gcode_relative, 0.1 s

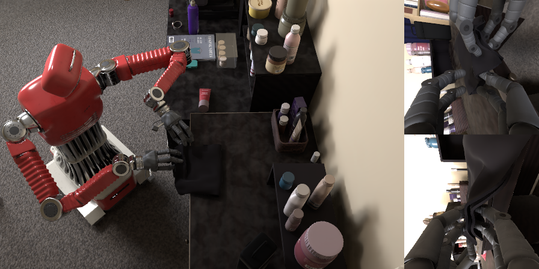R 663 169 34, 57 82 -12, -7 -10 -99, 0, tips 18 -8 148, 18 8 148, -18 8 147, -18 -6 147. L 641 241 60, 90 -7 -43, -43 4 -90, 23, tips 18 20 145, 18 -19 145, -18 -18 145, -18 18 145. Camera 1248 -284 1300, -39 40 -83, 72 70 0

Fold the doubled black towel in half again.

T2 G91 G1 X-0.7 Y0.2 Z-1.9 A0.0 B0.0 C0.0 S20.2
T2 M100 (thumb) 0.0 -1.2 -0.5
T2 M100 (index) 0.0 2.1 -1.0
T2 M100 (middle) 0.0 2.2 -0.7
